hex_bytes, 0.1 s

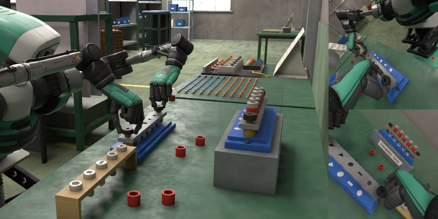R -97 331 1024, -1 100 0, 99 1 -11, 17, tips 13 24 124, 15 67 125, 6 45 62, -10 43 56, -22 42 51. L -13 329 1275, -1 100 -1, 59 1 81, 16, tips 17 -26 124, 15 -68 125, 7 -45 63, -10 -43 56, -22 -42 51. Base. Camera 410, 0 26 97, 100 0 0

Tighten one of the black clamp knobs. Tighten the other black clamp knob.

80380680380F80459BCCA8017E88017F58138008008008008008008008008008008087FD7FD7E57F55B9CDE7FF8158008027E1808800800800800800800800800800800800800
